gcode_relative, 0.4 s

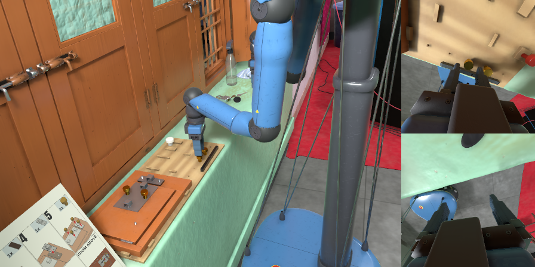R 379 -481 133, 0 0 -100, 0 -100 0, 94. L 409 113 65, 0 0 -100, 30 -95 0, 38. Base. Camera -230 1166 791, 45 -76 -47, -88 -47 -9

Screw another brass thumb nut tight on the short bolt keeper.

T2 G91 G1 X1.5 Y0.0 Z-14.9
